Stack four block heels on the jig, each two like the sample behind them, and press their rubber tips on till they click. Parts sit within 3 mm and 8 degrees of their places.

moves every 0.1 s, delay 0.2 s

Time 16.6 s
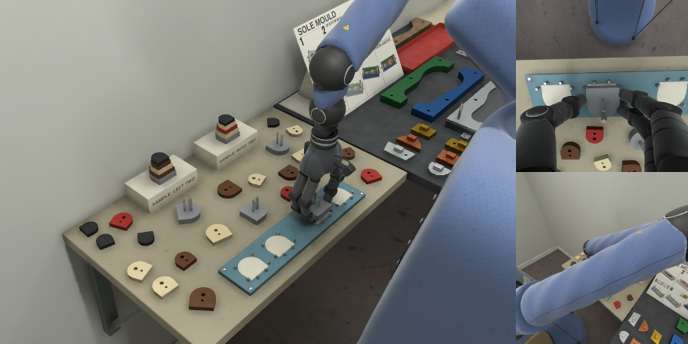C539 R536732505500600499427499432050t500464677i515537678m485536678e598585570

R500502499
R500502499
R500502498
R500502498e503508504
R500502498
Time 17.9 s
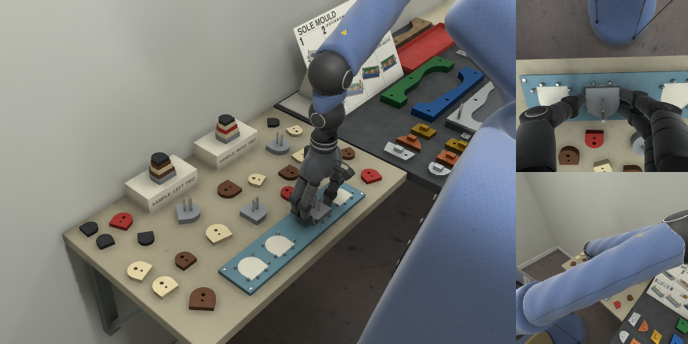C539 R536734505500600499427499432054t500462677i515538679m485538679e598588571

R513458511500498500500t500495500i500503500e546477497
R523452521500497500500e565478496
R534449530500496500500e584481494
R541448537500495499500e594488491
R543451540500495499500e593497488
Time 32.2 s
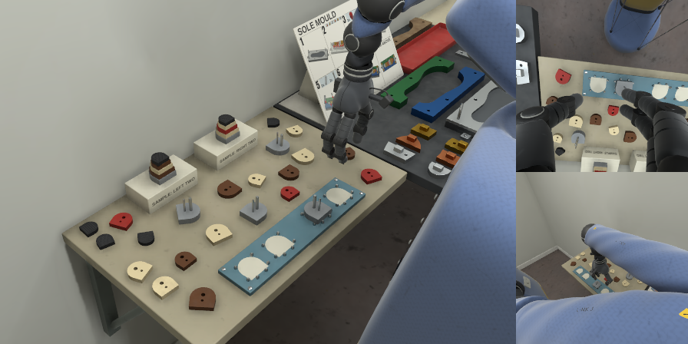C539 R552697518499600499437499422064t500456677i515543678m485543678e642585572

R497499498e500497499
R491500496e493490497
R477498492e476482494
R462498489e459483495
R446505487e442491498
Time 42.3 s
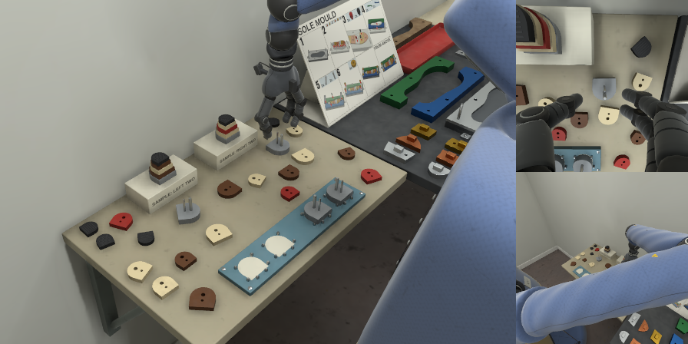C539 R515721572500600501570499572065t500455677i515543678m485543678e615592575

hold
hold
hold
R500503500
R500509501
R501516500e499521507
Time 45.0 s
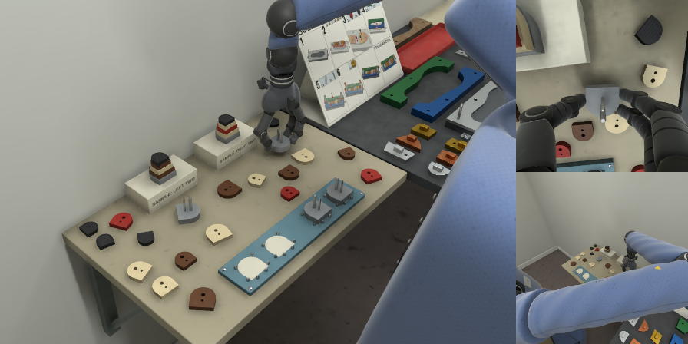C539 R515730567500600501586499552051t500463677i515537678m485536678e615605579

R497498458500539499500t500512497
R498498459500538500500e489505500
R499498459500538500500e489504500
R499498459499539500500e488506500
R498499460499538500500e486507500
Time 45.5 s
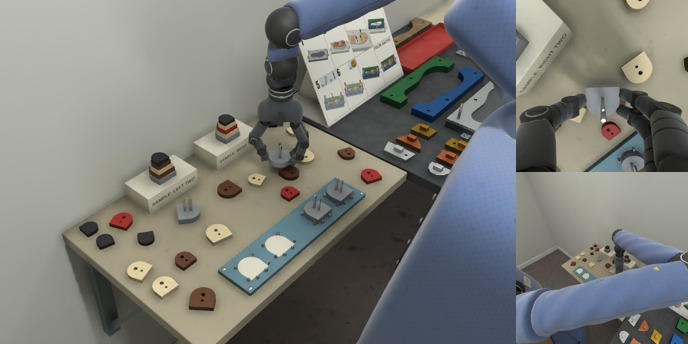C539 R515729545501600501599499483050t500463677i515536678m485535678e609607579

R498498460499538500500e485506499
R498499460499538500500
R497500460500537500500
R497500459500537500500
R498500460499536500500e480506497
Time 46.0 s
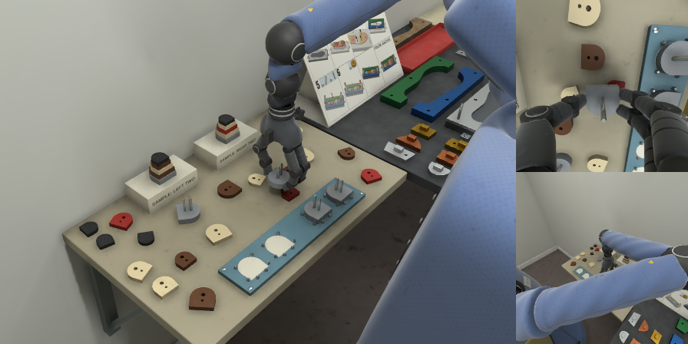C539 R514729524500600500563500423050t500463677i515536678m485535678e599610578

R500500460499537500500e479504496
R501499461499536500500e479505495
R500498461499536500500e477504494
R500498460499536500500e474497491
R500498461500536500500e473493490
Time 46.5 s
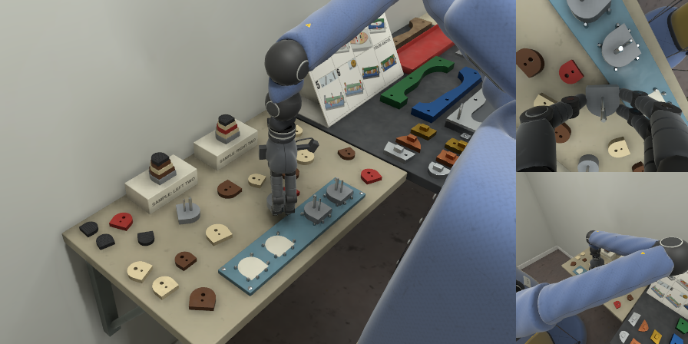C539 R513729504500600500501500400050t500463677i515536678m485535678e585611575

R500500461500537500500e472500490
R499501464499534500500e473497488
R498502470499529500500e475486486
R499502477499523500500e481488488
R499501486499513500500
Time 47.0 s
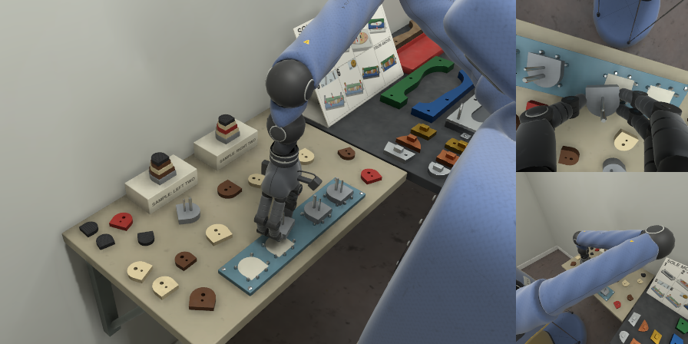C539 R513730485499600500441499419050t500463677i515536678m485535678e568606567

R499501493499506500500
R500501497
hold
R499499498
R499499498
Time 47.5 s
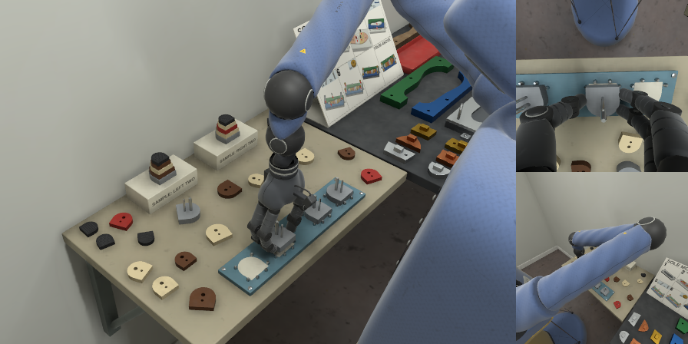C539 R513731479499600499427499432050t500463677i515536678m485535678e565606565

hold
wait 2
R500500499
R499501500
R499502500500501500500
R500502499
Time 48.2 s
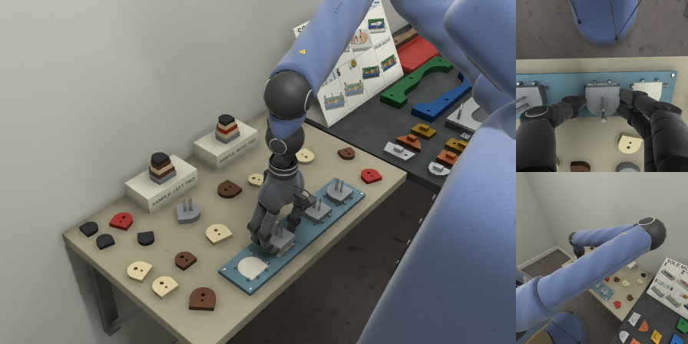C539 R513732479499600499427499431050t500463677i515536678m485535678e565606565

R500503498
R500503498
R500502498
R500501499
R500502499
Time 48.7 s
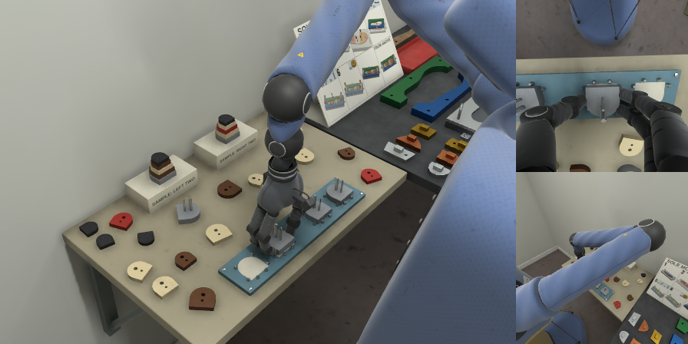C539 R513734479499600499427499432050t500463677i515536678m485535678e564608565

R500502499
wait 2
Rt500507499i500494499m500495499
Rt500501500i500499500m500499500
R501499499t500499500i500501500m500501500
R500496499t500497500i500503500m500503500
R497486500t500496500i500504500m500504500
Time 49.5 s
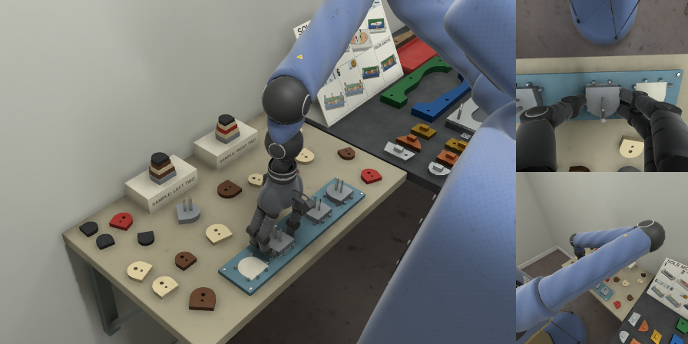C539 R512734480499600499427499432052t500462677i515537679m485536678e564609565

R492476502501502500500t500494500i500506500m500506500
R480471507501506500500i500504500e505479497
R468472512500509500500m500503500e503480495
R456479518500512499500t500499500e496474490
R448487523500515500500e489477486
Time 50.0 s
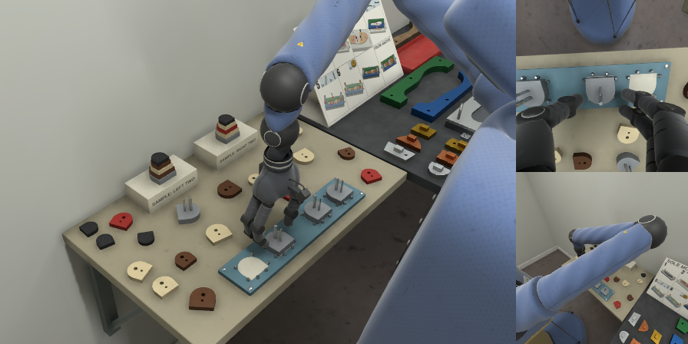C539 R507725482499600500423499436064t500456677i515543679m485542678e566600564

R444495526500516500500e485491489
R443500527500516501500e483504492
R443501527501516501500
R446501524501515501500
R455500519501512501500
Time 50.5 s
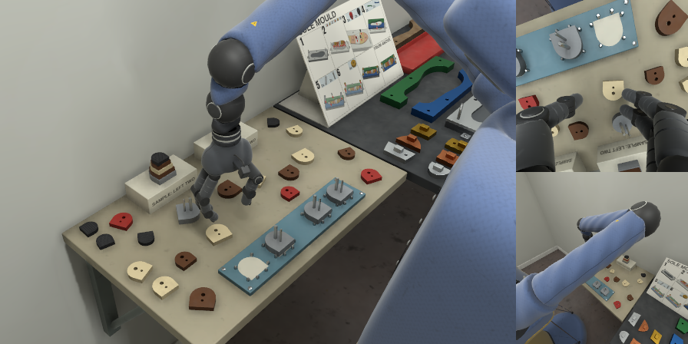C539 R478721495500600499408500460065t500456677i515543679m485543678e556595557

R466500514501509501500e485507493
R481500507501505501500e491503495
R492501502501503501500
hold
hold
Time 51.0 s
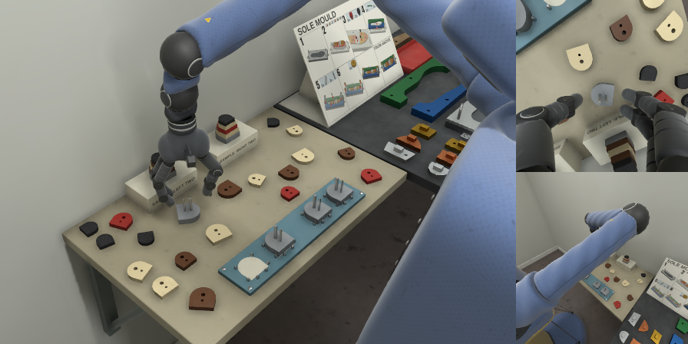C539 R460722503500600499403500476065t500456677i515543679m485543678e549598553

R501500498
hold
hold
hold
R501504498
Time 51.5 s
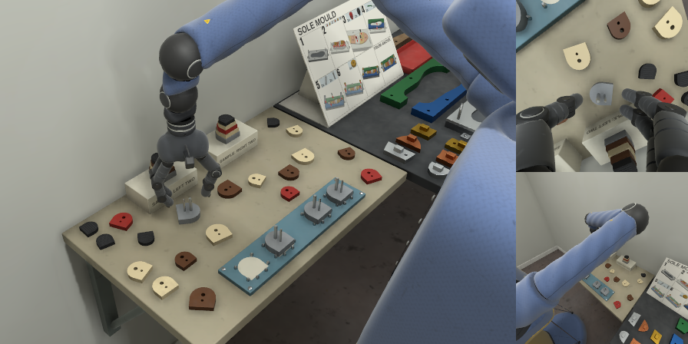C539 R460722503499600500403499477065t500456677i515543679m485543678e549598553

R501510499
R501517499500499500500
R501522500
R501523500
R500522499e496514502
R499517498
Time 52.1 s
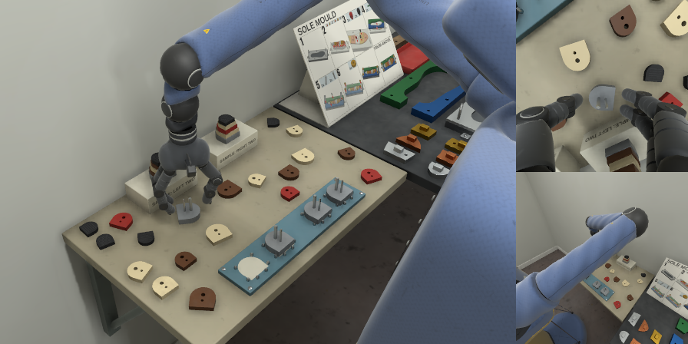C539 R460730504500600500403500476065t500456677i515543679m485543678e548605554

R499511498
R500506499
R500502499
hold
hold
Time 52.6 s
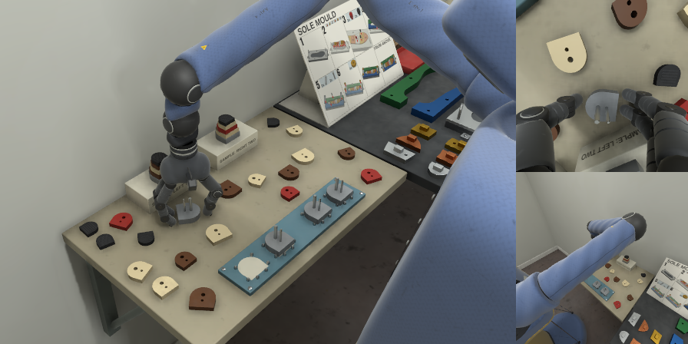C539 R460738504499600500403499476065t500456677i515543678m485543678e546608554

Rt500505500i500495500m500495500
hold
Rt500505500i500494500m500495500
Rt500505500i500494500m500495500
R501498498t500506500i500494500m500495500
R501494497500499500500i500494500m500495500
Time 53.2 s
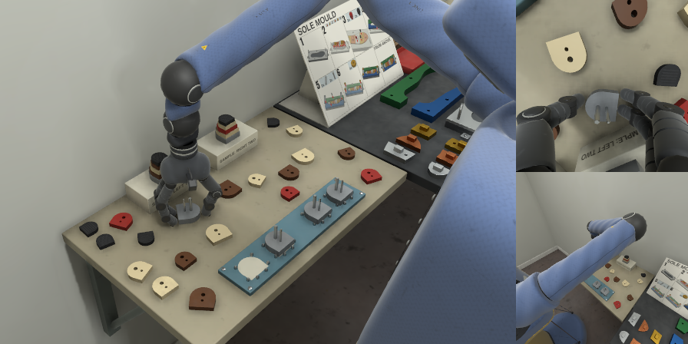C539 R460738504499600500403499476057t500459677i515539678m485538678e546608554

R504488494500494500500t500501500i500499500m500499500
R509483490500486500500t500506499i500496499m500496499
R516483483500476500500t500510497i500493498m500493498e506483499
R522486477500465500500t500514496i500490497m500490497e506479497
R527491472500457500500m500491498e504481496
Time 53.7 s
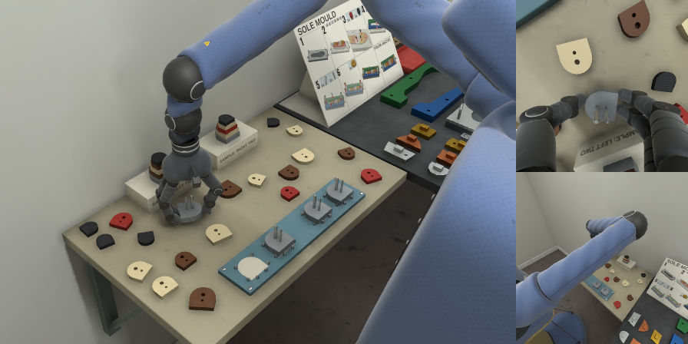C539 R463733501499600499407499462051t500462677i515536679m485535678e548603554

R529495469500453500500i500490498m500490498e502483495
R529497468500452500500e500485494
R530498467500452499500e498487493
R530498467500452499500e496489492
R529498469500452499500e496487492
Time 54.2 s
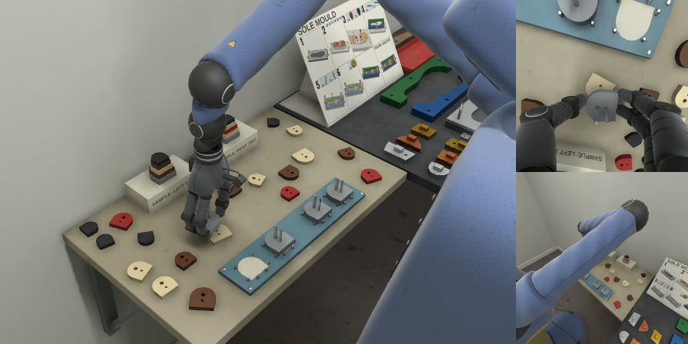C539 R477730486499600499465499406049t500464676i515535678m485535678e549593551

R529499470500452499500e495488491
R528499469500453499500e493489490
R525500471499458499500e493492490
R521501476499465499500e494495492
R515502485500476500500e496499496
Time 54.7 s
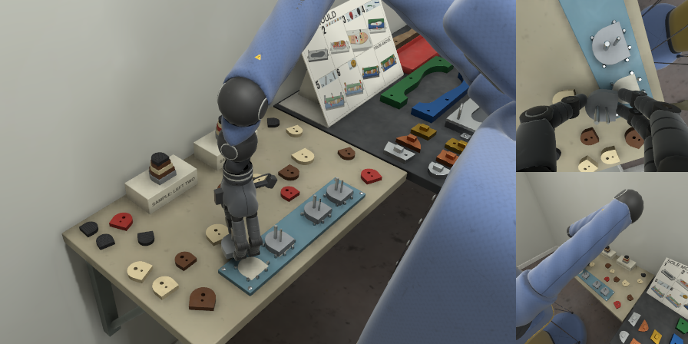C539 R493730470500600500550500414049t500464676i515535678m485535678e545586544

R507502492500488500500e497502499
R503502496499495499500e500503502
R501501498
R501500500
hold
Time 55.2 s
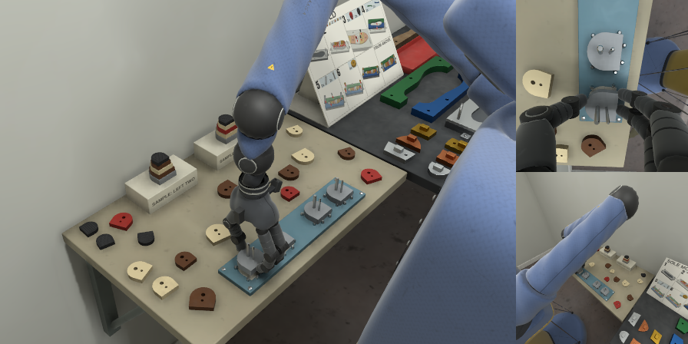C539 R499731464501600499575499434049t500464676i515535678m485535678e543585543

hold
hold
R500500499
R500501498501501501500
R500502498
R500502498
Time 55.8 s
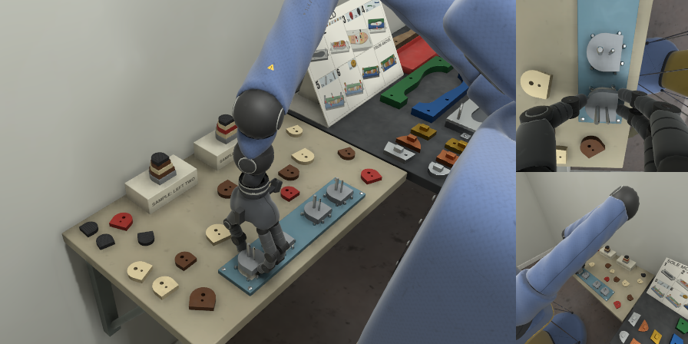C539 R499732465501600499574499433049t500464676i515535678m485535678e543586543

R500503498
R500503498
R501503499
R501503499
R500503499
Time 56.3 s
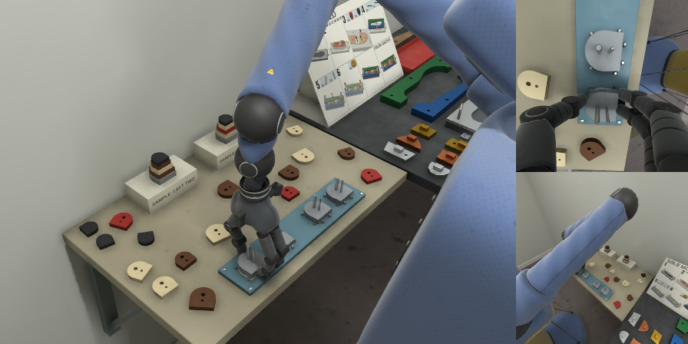C539 R499734464500600500574500433049t500464676i515535678m485535678e542587543

hold
R499501499
R499501499500500500500
hold
hold
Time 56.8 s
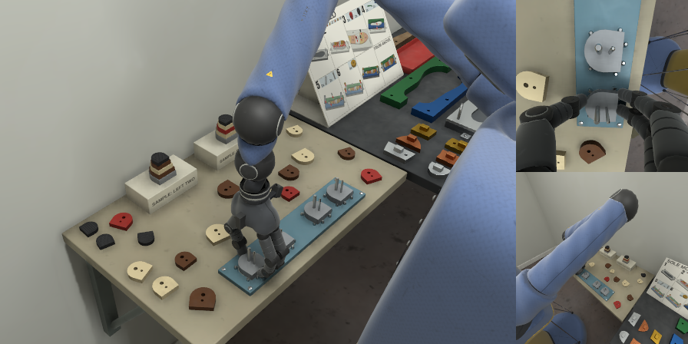C539 R499735464501600500574499433049t500464676i515535678m485535678e542588543

Rt500506499i500495499m500495499
R499500499t500499500i500499500m500499500
Rt500498500i500501500m500501500
R500498498t500497500i500503500m500503500
R498491497t500497500i500504500m500504500
R495484494t500496500i500505500m500505500
R489484488
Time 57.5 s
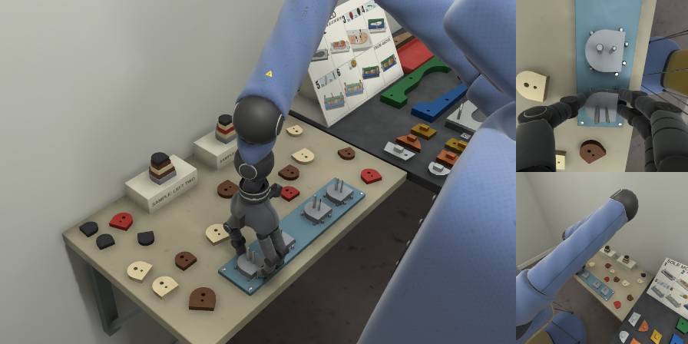C539 R499734464501600499574499433054t500461676i515537678m485538678e542587543

R483488483m500502500
R482494484e486497486
R486498487
R493499492
hold
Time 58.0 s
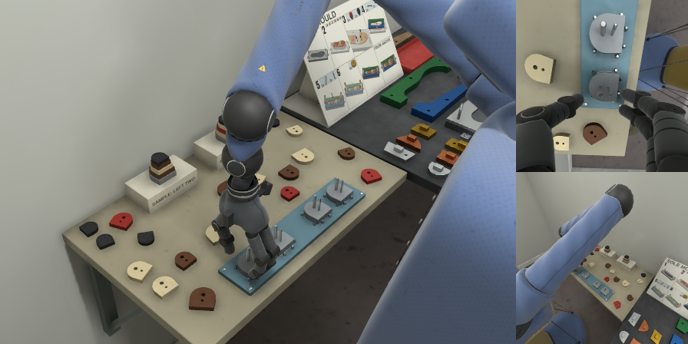C539 R492729458501600500574499433061t500457676i515541678m485541678e537584537

R500499499
hold
hold
hold
hold
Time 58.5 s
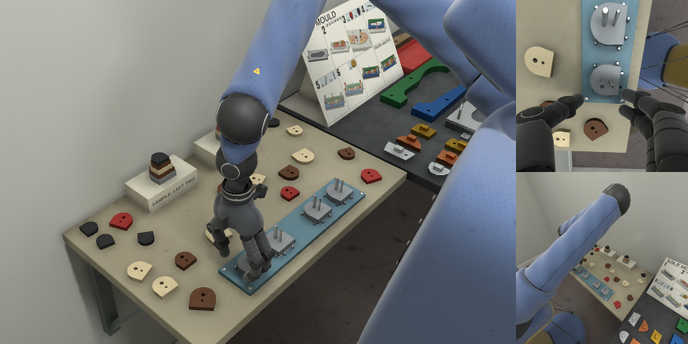C539 R491729457500600499574499433061t500457676i515541678m485541678e537584536

R500500499
hold
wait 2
Rt500497501i500503501m500503501
Rt500485504i500514503m500514503
Rt500471504i500526503m500526503
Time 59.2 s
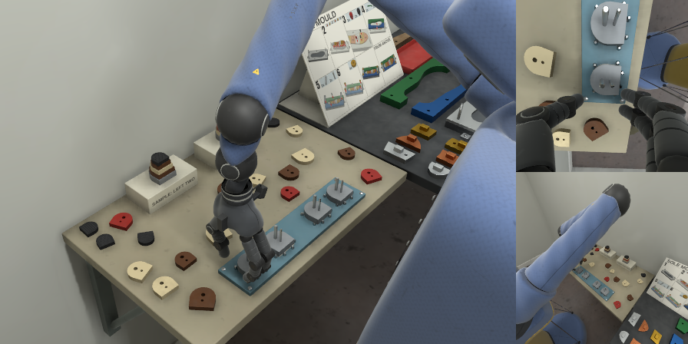C539 R491729457500600499574499433062t500457677i515542678m485542678e536584536

Rt500459500i500540500m500540500
Rt500468497i500536497m500536497
hold
Rt500491498
Rt500494498
